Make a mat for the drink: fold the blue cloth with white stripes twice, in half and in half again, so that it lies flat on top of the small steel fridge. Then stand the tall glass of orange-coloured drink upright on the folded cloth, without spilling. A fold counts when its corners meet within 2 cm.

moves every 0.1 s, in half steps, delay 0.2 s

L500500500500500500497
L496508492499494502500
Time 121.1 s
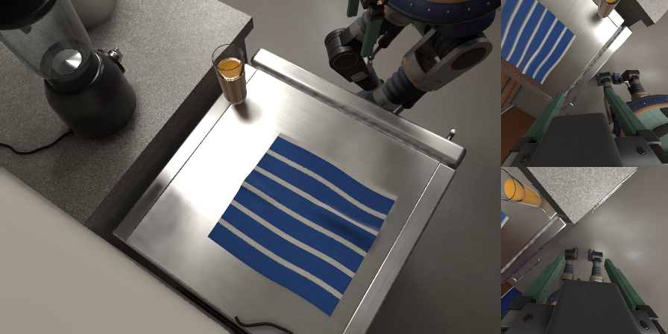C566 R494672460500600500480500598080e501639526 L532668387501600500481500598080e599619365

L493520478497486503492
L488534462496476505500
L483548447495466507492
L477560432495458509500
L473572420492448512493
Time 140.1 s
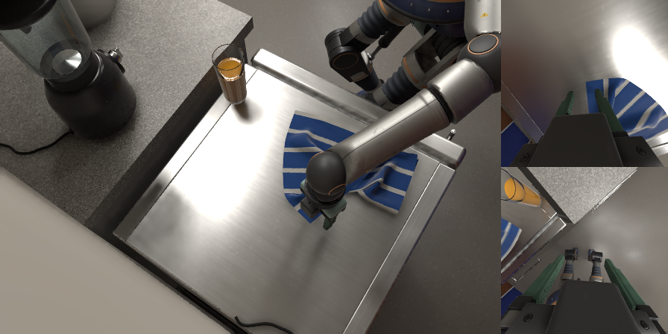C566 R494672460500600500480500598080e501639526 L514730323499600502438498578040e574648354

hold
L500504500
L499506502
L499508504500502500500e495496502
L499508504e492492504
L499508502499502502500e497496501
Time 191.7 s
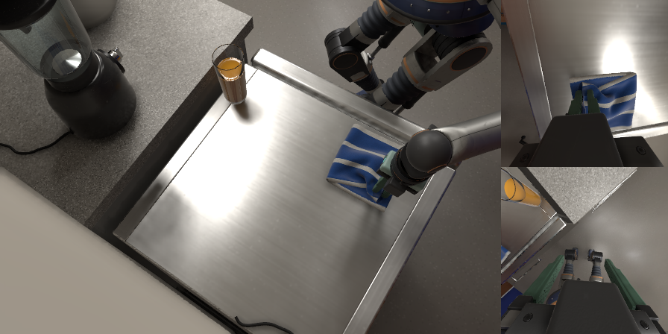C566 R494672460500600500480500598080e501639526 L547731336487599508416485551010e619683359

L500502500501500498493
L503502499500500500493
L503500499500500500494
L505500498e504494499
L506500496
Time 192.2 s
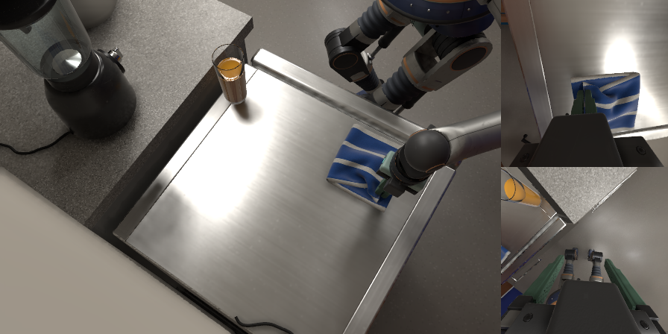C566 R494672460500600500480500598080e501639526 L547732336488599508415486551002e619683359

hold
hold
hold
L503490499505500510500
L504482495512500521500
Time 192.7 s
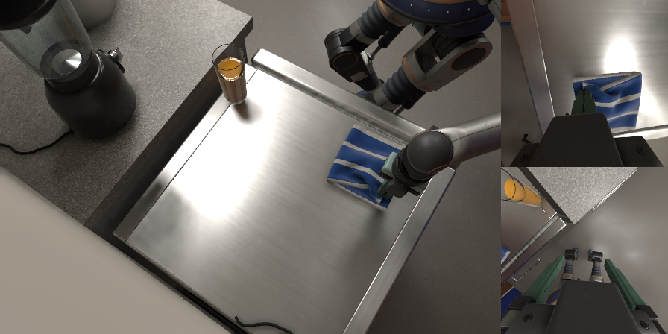C566 R494672460500600500480500598080e501639526 L548732335488599508415486551002e620682359

L507480492514500526500
L507484492516500527500
L510486491518500528500
L508490490518500528500
L508492490518500528500
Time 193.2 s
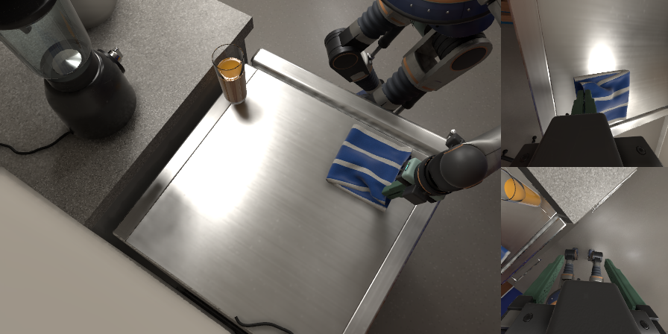C566 R494672460500600500480500598080e501639526 L550727333466592520421461548002e624690364

L508494490516500527500
L508496490515500524500
L507498492512500519500
L504498495507500511500
hold
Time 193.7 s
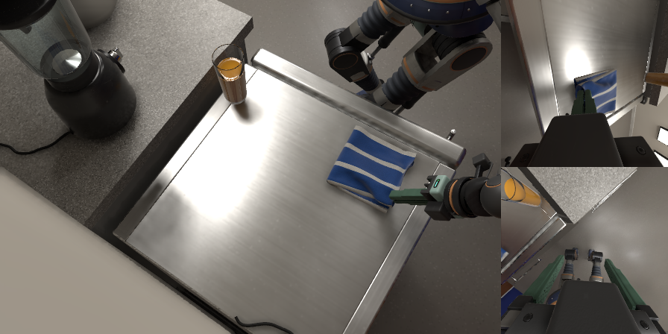C566 R494672460500600500480500598080e501639526 L552726330446578532433437540002e625695367

hold
L501510498502500505500
L501522498507500509500
L501526498509500512500
L498522499507502511512
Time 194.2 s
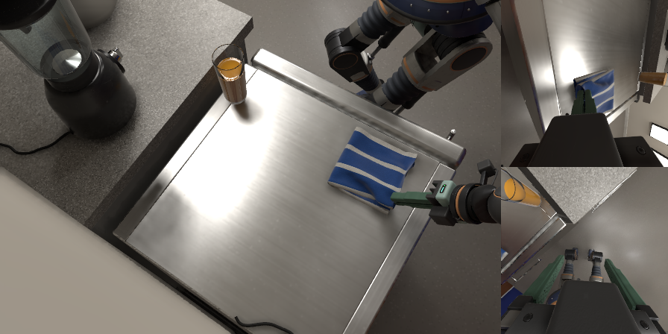C566 R494672460500600500480500598080e501639526 L552728330442574535437432538002e625697368

L498512499
L500502500
L501496498500500500500
L503496499
L505496498
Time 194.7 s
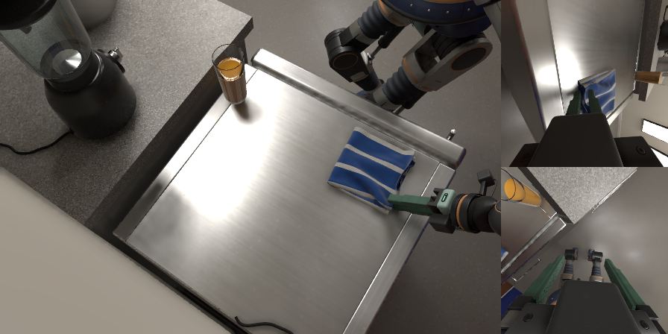C566 R494672460500600500480500598080e501639526 L552730329439570537441428536014e624699368

L510494495
L518488492
L522482491497500497500
L522474497493500489500
L518470504491500484500
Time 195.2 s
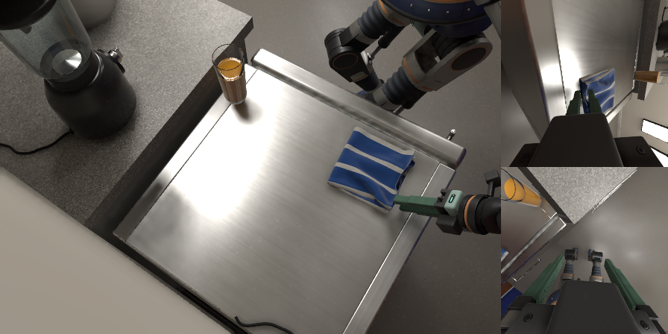C566 R494672460500600500480500598080e501639526 L556727328439570537440429537014e625697368

L511480506493500489500e515482499
L503494503498500495500e508490501
hold
L500500500500500500500
hold
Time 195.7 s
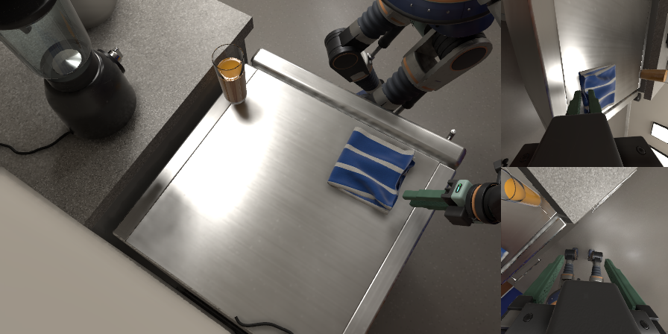C566 R494672460500600500480500598080e501639526 L558723329445577533434436540014e627694368

L501500504495506496500
L499500510490514492503
L498498516483522488500
L498498523478528484504
L497496527473534480500
L498496529468538476504
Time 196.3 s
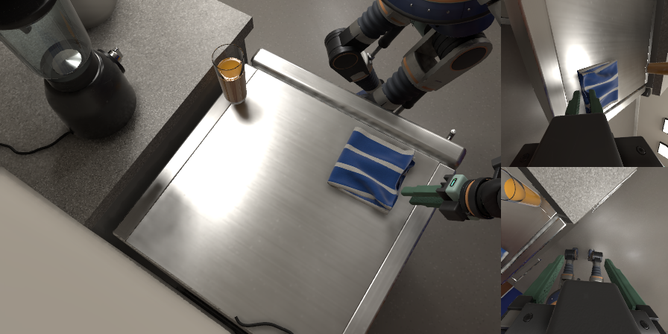C566 R494672460500600500480500598080e501639526 L558723331455583532436445553020e627692367

L498494529464542475500
L498494529464542475503
L496494528467542473500
L496494528467544473500
L498496529473548475500
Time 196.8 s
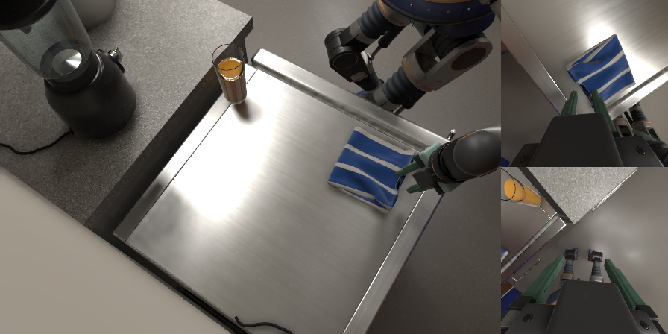C566 R494672460500600500480500598080e501639526 L557722339485598515453479586028e625685363

L503502529481550476500
L505508527491552478500
L505512527495556477500e480472484
L505514527497558478500e482470485
L506512525497556478500e481480487
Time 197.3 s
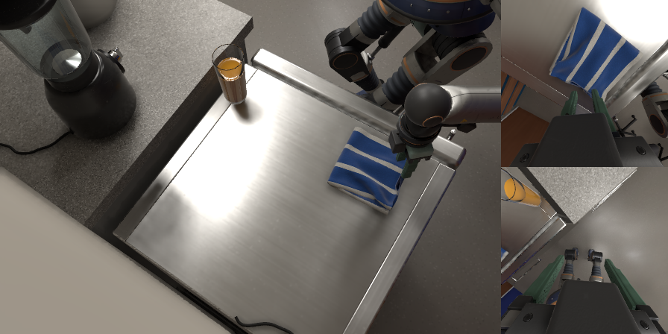C566 R494672460500600500480500598080e501639526 L558723347510599497497503600028e620677358

R500500500 L505510523499550480500e476490489
L503510520498544482500
L503508516498536487500
L502508511500528489500
L504516508500516494500
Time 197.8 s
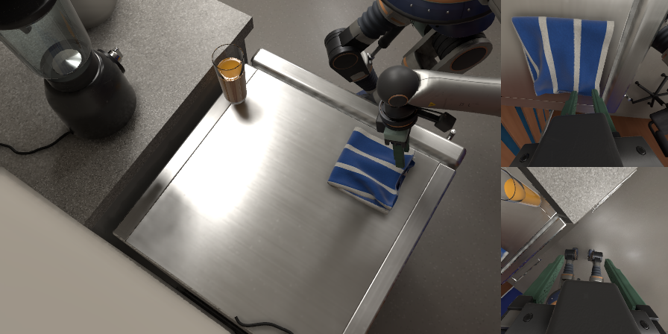C566 R494672460500600500480500598080e501639526 L559726353525596487543501590028e615673355

L506526502500504500500e507514505
L510524497506500508500e528538516
L513516492509500516500e548546528
L515512493512500521500
L515508493513500522500
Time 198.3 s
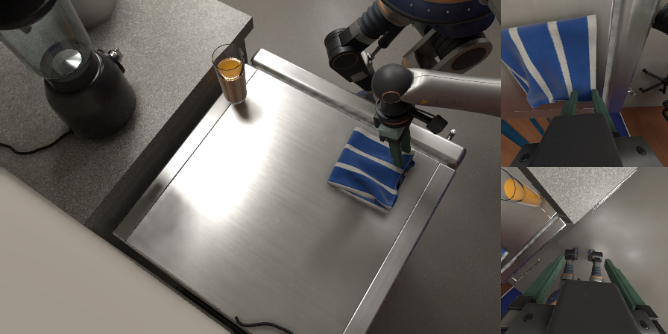C566 R494672460500600500480500598080e501639526 L561731354523596487552500585028e620678358

L511504493513500522500
L508504494512500519500
L505502498509500512500
L503500499502500505500
hold
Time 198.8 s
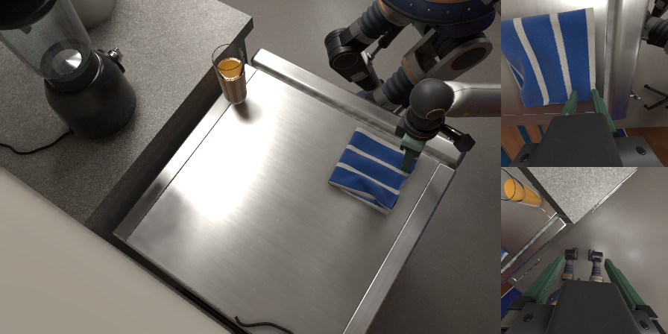C566 R494672460500600500480500598080e501639526 L564732352504600498552500585028e630688367

L500500500
hold
L500504500
L500506500
L500508500
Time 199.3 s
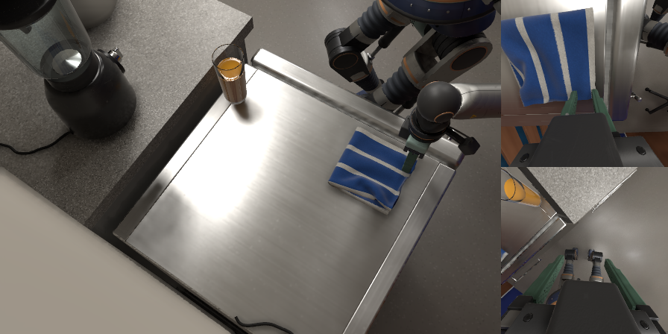C566 R494672460500600500480500598080e501639526 L564732352503600498552500585028e631688367

L500508500
L500508500
L500510500
L500500500
hold
hold
